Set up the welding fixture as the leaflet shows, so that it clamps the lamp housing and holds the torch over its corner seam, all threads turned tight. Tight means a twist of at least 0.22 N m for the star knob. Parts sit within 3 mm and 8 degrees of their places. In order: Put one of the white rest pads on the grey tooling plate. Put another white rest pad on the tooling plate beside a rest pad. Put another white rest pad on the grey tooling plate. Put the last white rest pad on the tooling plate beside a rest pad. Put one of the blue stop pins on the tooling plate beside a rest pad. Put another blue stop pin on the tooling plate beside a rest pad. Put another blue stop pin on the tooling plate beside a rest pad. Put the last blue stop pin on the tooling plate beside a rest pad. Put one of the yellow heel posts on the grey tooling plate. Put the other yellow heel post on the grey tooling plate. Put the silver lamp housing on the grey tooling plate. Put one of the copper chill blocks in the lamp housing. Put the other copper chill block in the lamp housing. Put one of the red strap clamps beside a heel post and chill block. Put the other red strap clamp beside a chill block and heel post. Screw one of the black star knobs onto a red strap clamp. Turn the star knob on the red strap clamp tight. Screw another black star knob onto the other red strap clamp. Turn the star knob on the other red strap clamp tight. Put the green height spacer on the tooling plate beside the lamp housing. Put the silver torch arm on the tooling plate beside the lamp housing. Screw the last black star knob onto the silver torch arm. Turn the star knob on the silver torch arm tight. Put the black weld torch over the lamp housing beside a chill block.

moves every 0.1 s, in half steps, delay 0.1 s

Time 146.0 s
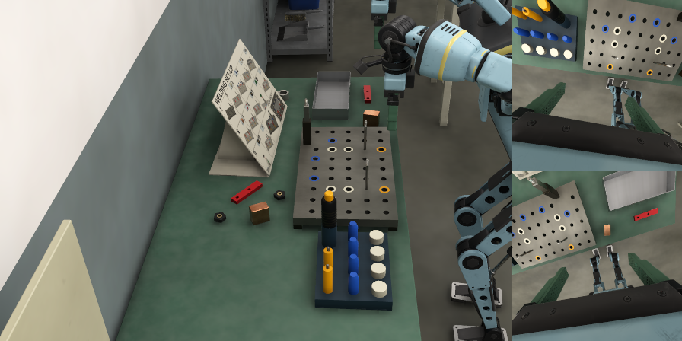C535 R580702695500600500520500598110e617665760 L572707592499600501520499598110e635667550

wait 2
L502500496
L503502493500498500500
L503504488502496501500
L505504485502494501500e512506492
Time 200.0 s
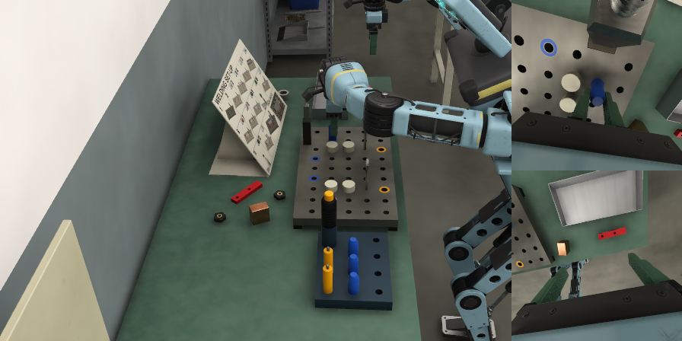C535 R583730744499600500511500599110e647702779 L546769677498600500513500599024e568710601

L500506500
hold
L500500500
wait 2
L500502500500500500510
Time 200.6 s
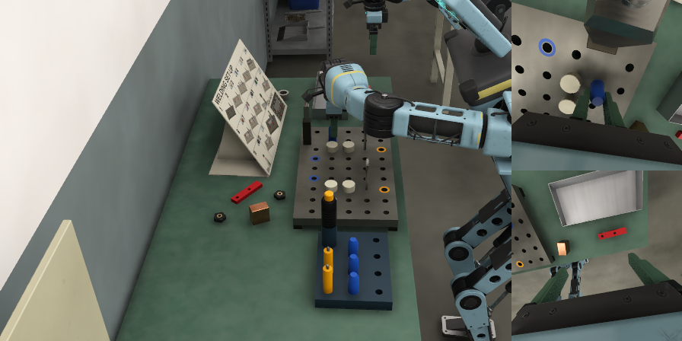C535 R583730744499600500511500599110e647702779 L546770677498600500513500599024e568710601

hold
hold
hold
L500490500
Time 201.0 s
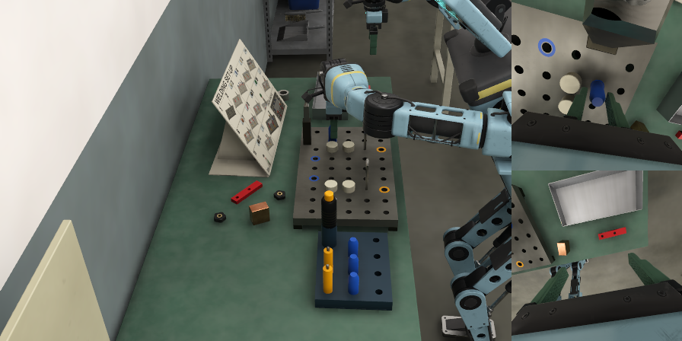C535 R583730744499600500511500599110e647702779 L546770677498600500513500599034e568711601

L500470500
L502448496
L502432490
L500428470500504500500e493454471
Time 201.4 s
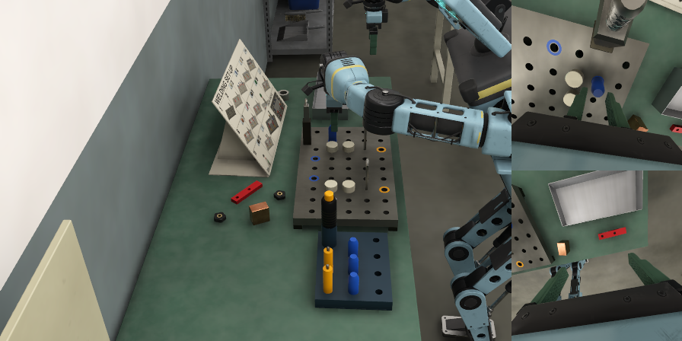C535 R583730744499600500511500599110e647702779 L546762676498600500513500599034e568708601

L498434440500508500500
L498446416500510500500
L498456405498510499500
L498462401498512499511e492478405
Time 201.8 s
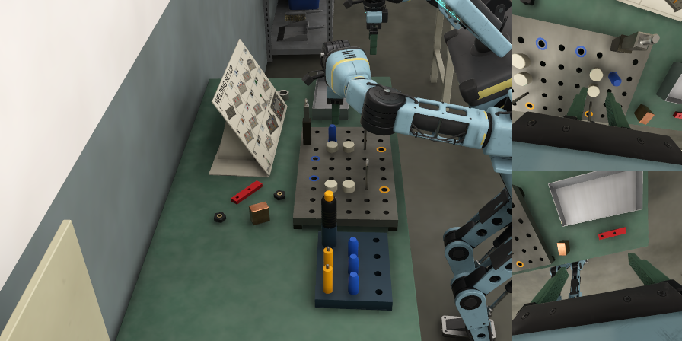C535 R583730744499600500511500599110e647702779 L545748659498600500520500598034e565698583

L501470400500512500500e497480403
L502472398500512500500
L500478397499512497500
L498478396499512497500
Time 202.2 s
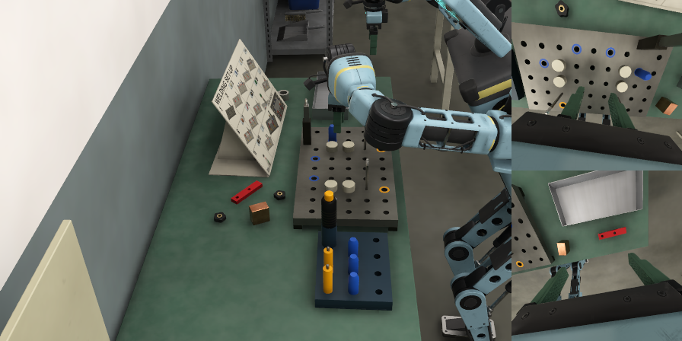C535 R583730744499600500511500599110e647702779 L545741637498600500529500596045e565695561

L499482394498512499500
L500484397498512499500e525498408
L501488395498512499500e533496412
L500492397500512500500e536504413
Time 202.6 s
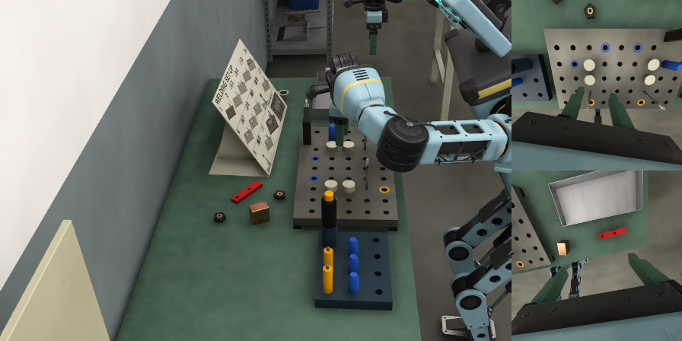C535 R583730744499600500511500599110e647701779 L544738614498600500537501593045e571695540

L500494397498512499500e539512417
L499496394498514499500e543510423
L498500396499514497500e549510423
L500504397501512498500
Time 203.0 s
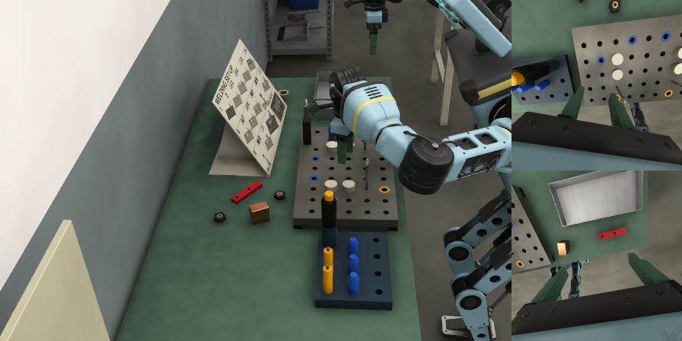C535 R583730744499600500511500599110e647702779 L544737590498600500547501588045e581697523

L500508397500512500500
L499514399498512499500
L499522399498510499500
L500532402500510500500
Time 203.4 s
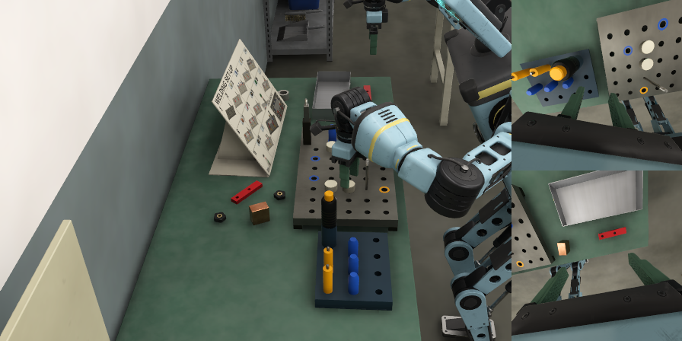C535 R583730744499600500511500599110e647702779 L543740568499600500554501584045e593703509

L500544406500510500500
L499558423500510500500e549518465
L497574442497508501500
L498574464
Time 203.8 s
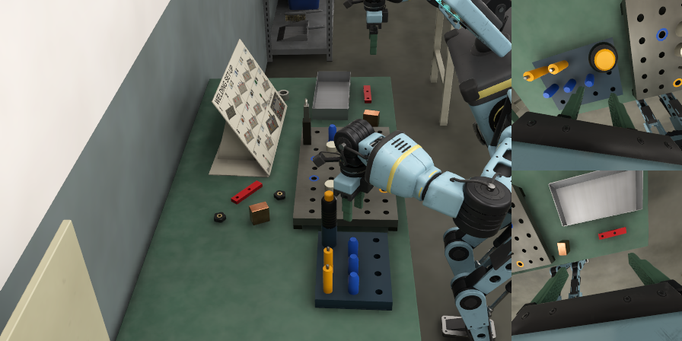C535 R583730744499600500511500599110e647701779 L543752550499600500561501580045e603708501

L500562485
L501538498
hold
L500502500
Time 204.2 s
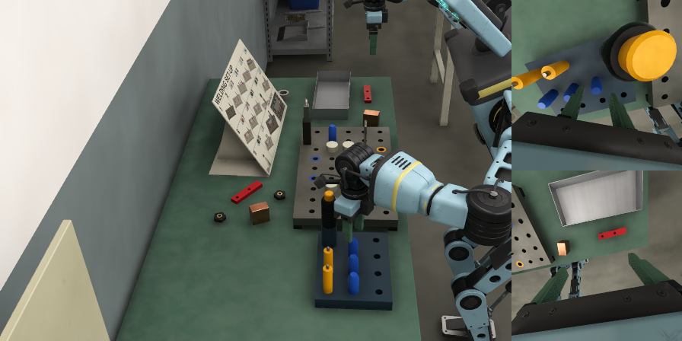C535 R583730744499600500511500599110e647701779 L543762548499600499561502579045e605710500

L500500500
hold
L500510500
L498528499503500499500
L498542499
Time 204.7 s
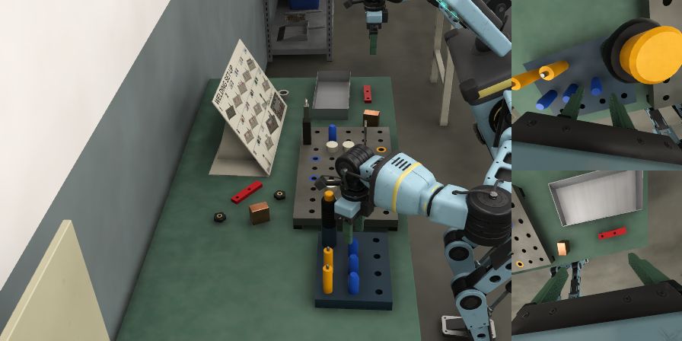C535 R583730744499600500511500599110e647701779 L543765548499600500561501579045e605711500

L500546500
L502538501
L500520500
L500506500
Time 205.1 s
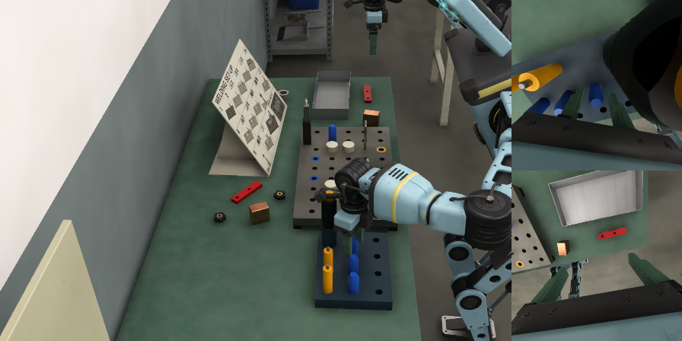C535 R583730744499600500511500599110e647701779 L543772548499600500561500579045e605714500

hold
L500500500500500500470
hold
hold
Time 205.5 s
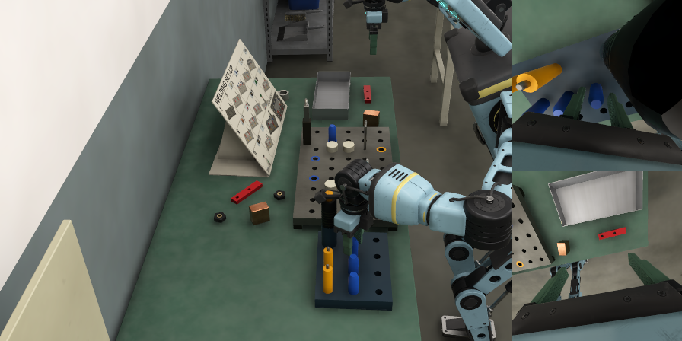C535 R583730744499600500511500599110e647701779 L543773548499600500561500579027e605714500

hold
L500498500
L500480500
L500458500
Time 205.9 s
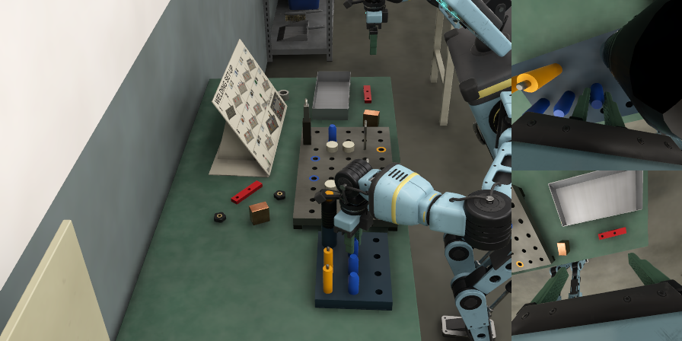C535 R583730744499600500511500599110e647701779 L543771548499600500561500579024e605713499

L499434502
L500420509e491474505
L506424536500496500500e482472512
L511438564498492499500e466478522
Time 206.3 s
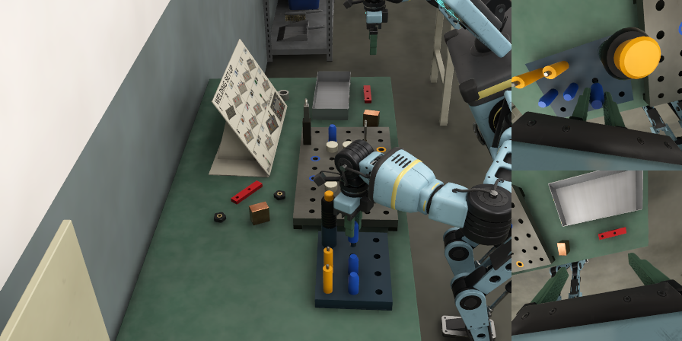C535 R583731744499600500511500599110e647702779 L543757550499600500560501580024e604710500

L510454586498488499500e453482532
L510468596501486498500e448484538
L508478600501486498500e445480545
L504480605500486500500
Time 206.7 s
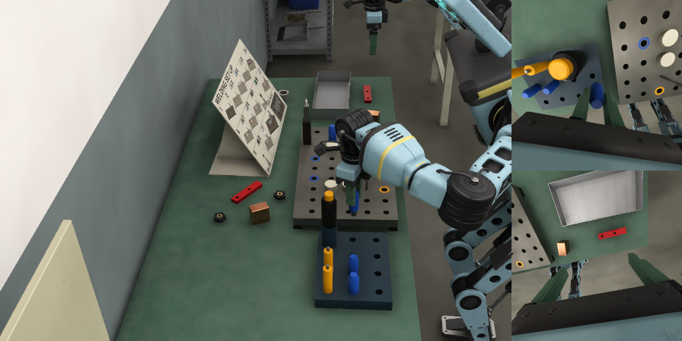C535 R583730744499600500511500599110e647702779 L546748572500600500551501586024e592704509

L499486605500486500500
L497490606502486501500
L493494604502486501500
L489496603502486501500e448488578
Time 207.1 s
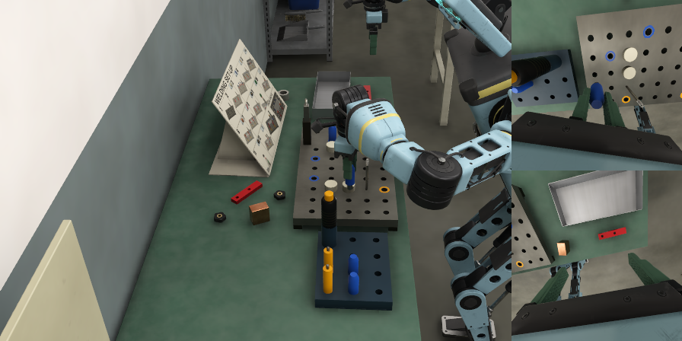C535 R583730744499600500511500599110e647702779 L546746595499600500542500591024e578702524

L484498605500486500500e451486585
L480500605500484500500e454490593
L477504601500484500500e462496590
L474508598502486501500e468498591
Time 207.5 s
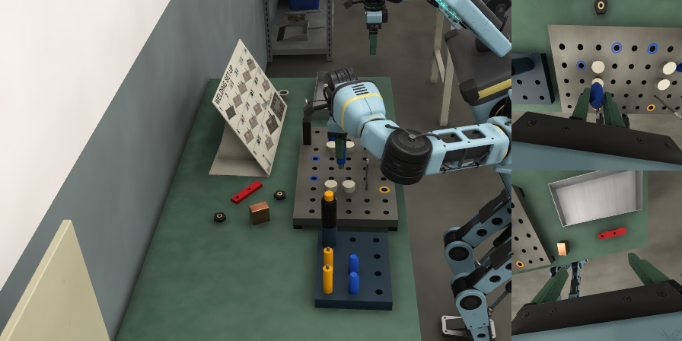C535 R583731744499600500511500599110e647702779 L542746618500600500530500595024e568700545

Re502498501 L469510598502486501500e474498598
L466514596499486502500e480504598
L461520597501486503500e486510599
L462532590500486500500e493516600
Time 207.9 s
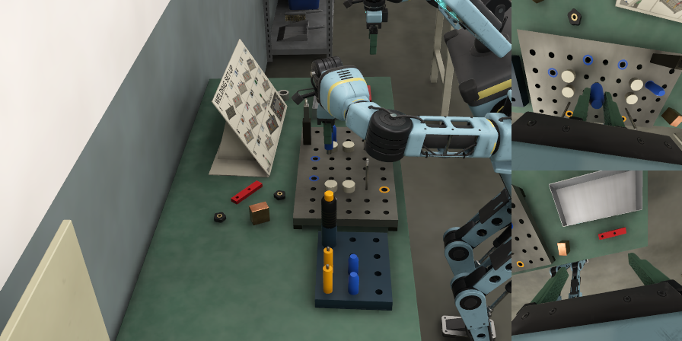C535 R584731744500600500511500599110e647702779 L535750640500600500520500598024e564701567

L462538580502488501500e499516591
L469554559502492501500
L479552532501496503500
L491544509
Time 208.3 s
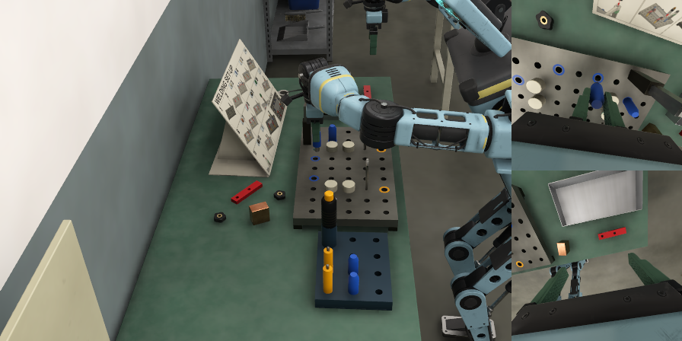C535 R583731744499600500511500599110e647702779 L529760654499600500513500599024e564706583

L498526499
L501508498500500500500
hold
hold
hold
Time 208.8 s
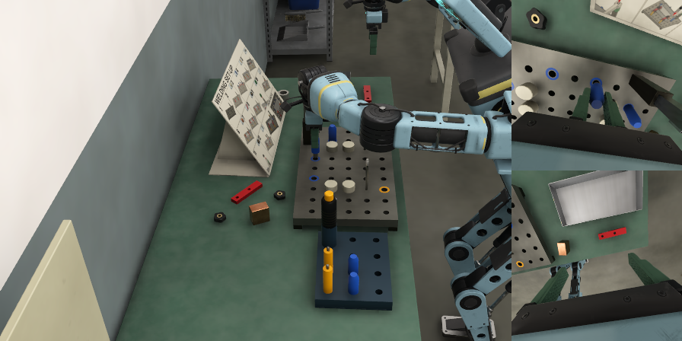C535 R583730744499600500511500599110e647702779 L529764654499600501513500599024e564708583

L499500497
L499502497
L499506497
L500508500
L500510500
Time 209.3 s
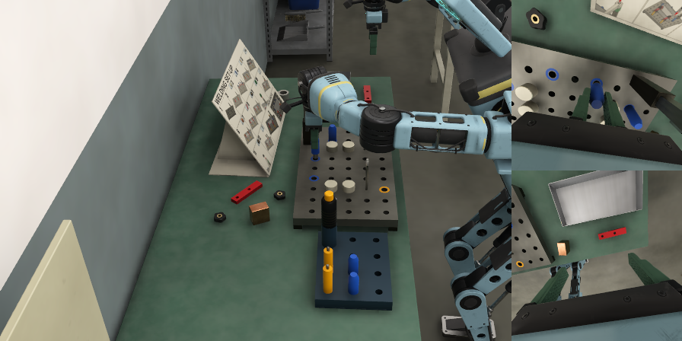C535 R583730744499600500511500599110e647702779 L529765653499600500513500599024e564709583

L500508500
L500508500
L500508500
L500508500
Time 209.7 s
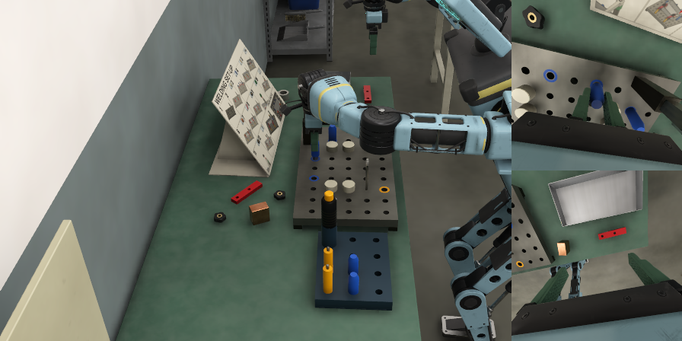C535 R583730744499600500511500599110e647702779 L529767654499600501513500599024e564710583

L500508500
L500508500
L500508500
L500508500
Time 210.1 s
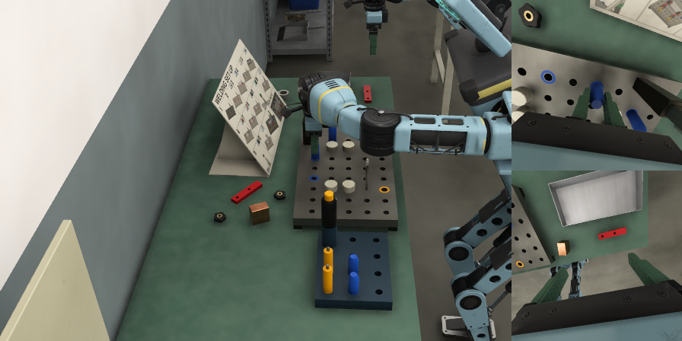C535 R583730744499600500511500599110e647702779 L529769654499600501513500599024e564711583

L500506500
hold
hold
L502502501500500500510
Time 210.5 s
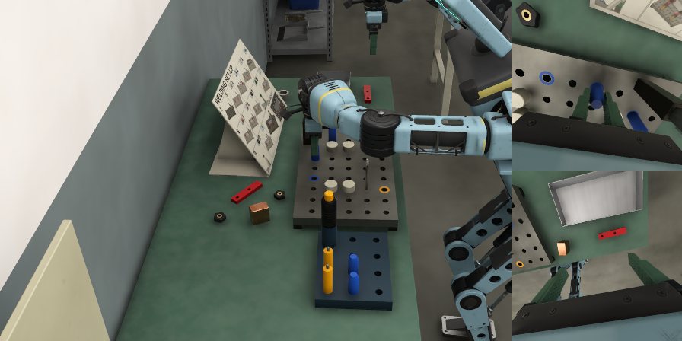C535 R583730744499600500511500599110e647702779 L529770654499600501513500599024e564712583

hold
L500502500
hold
L500490500
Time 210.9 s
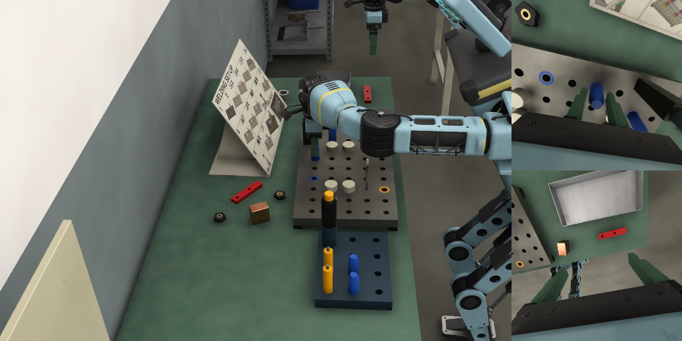C535 R583730744499600500511500599110e647702779 L529770654499600501513500599034e564712583

L500470500
L502448496
L505432489e500456491
L515436467
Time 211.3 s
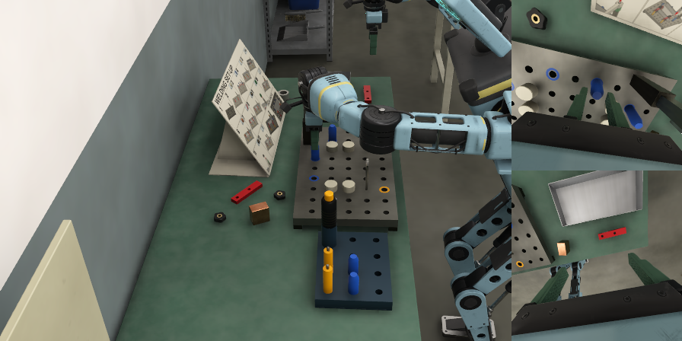C535 R583730744499600500511500599110e647702779 L529760653499600500513500599034e564706582

L528450438
L536466413498500499500
L538478401
L536486400500500500511
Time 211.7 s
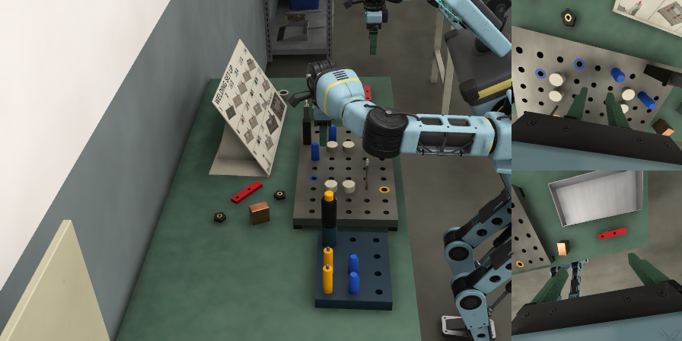C535 R583730744499600500511500599110e647702779 L536752635498600500513500599034e564702562

L534492399e522494396
L531496396e530492399
L529500395
L524502392
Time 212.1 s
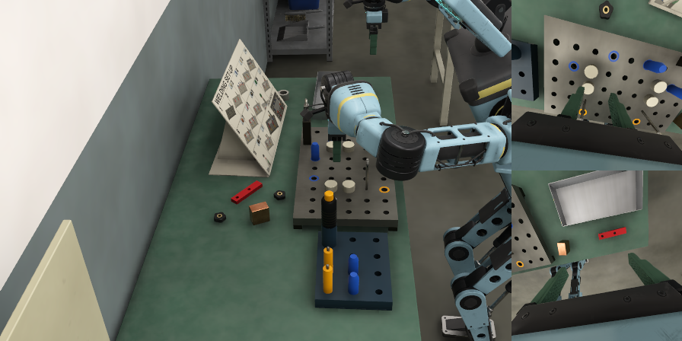C535 R583730744499600500511500599110e647702779 L542750613498600500513500599045e571701539

L519506393
L517506394
L514506395
L510508393e562508425
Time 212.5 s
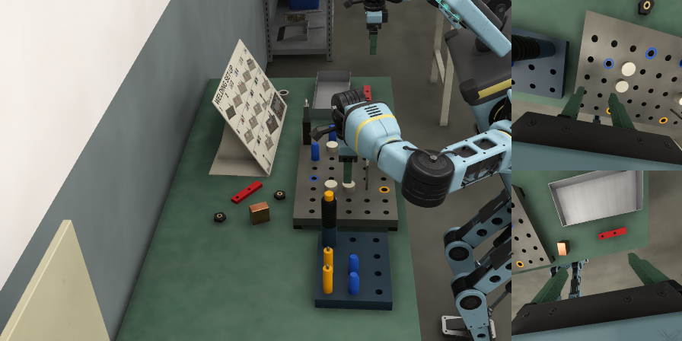C535 R583730744499600500511500599110e647702779 L546751589498600500513500599045e582704519

L504510392e562508434
L502510393e564510441
L498512392e562508449
L494514395498500499500
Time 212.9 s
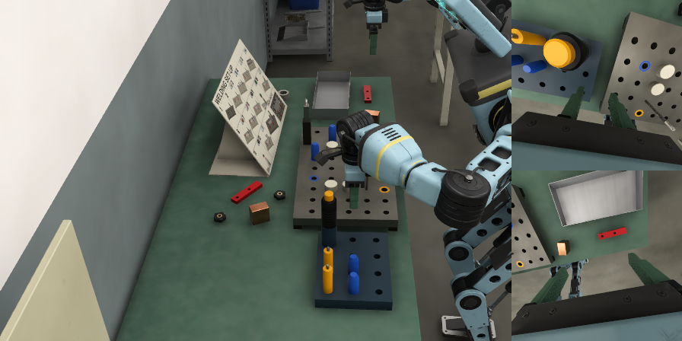C535 R583730744499600500511500599110e647702779 L546754565498600500513500599045e597706505

L490518395
L487520396
L486520399
L485522415
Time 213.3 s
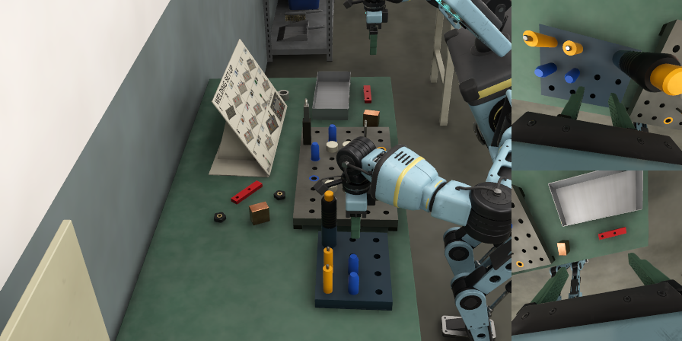C535 R583730744499600500511500599110e647702779 L543758542499600499513501599045e608709498

L489524440
L493518466
L497508488
hold
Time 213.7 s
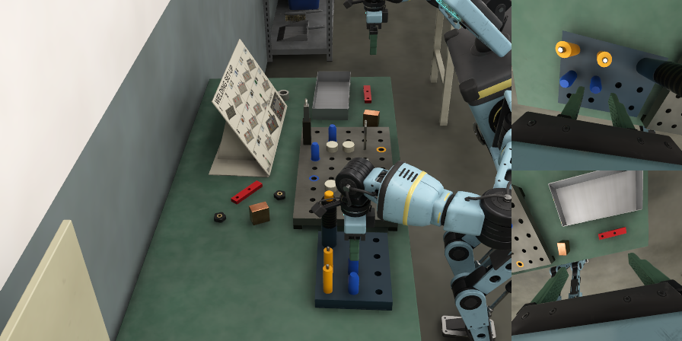C535 R583730744499600500511500599110e647702779 L541762533499600499513501599045e611711496

hold
L499520502
L497540501500498500500
L497546501
